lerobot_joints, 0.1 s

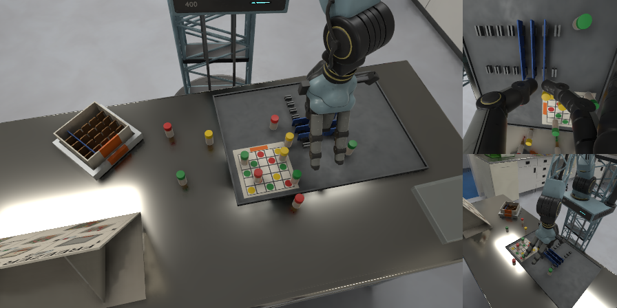R joints -14 30 14 113 -7 45 25, 567 248 972, -12 -2 -99, 99 11 -12, 5, tips 0 -16 176, 30 118 163, 0 13 178, -30 124 157. Torso joints 530. Camera 1022 31 1583, -51 2 -86, 4 100 0
{"j1.pos": -13.9, "j2.pos": 29.7, "j3.pos": 13.8, "j4.pos": 113.2, "j5.pos": -6.6, "j6.pos": 44.8, "j7.pos": 24.9, "grip.pos": 3, "thumb_x.pos": 0.0, "thumb_y.pos": -15.8, "thumb_z.pos": 176.2, "index_x.pos": 30.3, "index_y.pos": 117.9, "index_z.pos": 162.9, "middle_x.pos": 0.0, "middle_y.pos": 12.7, "middle_z.pos": 178.1, "ring_x.pos": -30.3, "ring_y.pos": 124.4, "ring_z.pos": 157.4, "t1.pos": 530.3}

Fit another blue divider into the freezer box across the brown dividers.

{"j1.pos": -16.2, "j2.pos": 32.2, "j3.pos": 14.6, "j4.pos": 110.5, "j5.pos": -6.9, "j6.pos": 46.0, "j7.pos": 25.3, "grip.pos": 3, "thumb_x.pos": 0.0, "thumb_y.pos": -16.3, "thumb_z.pos": 175.5, "index_x.pos": 30.3, "index_y.pos": 124.7, "index_z.pos": 157.2, "middle_x.pos": 0.0, "middle_y.pos": 12.7, "middle_z.pos": 177.4, "ring_x.pos": -30.3, "ring_y.pos": 124.7, "ring_z.pos": 157.2, "t1.pos": 530.3}
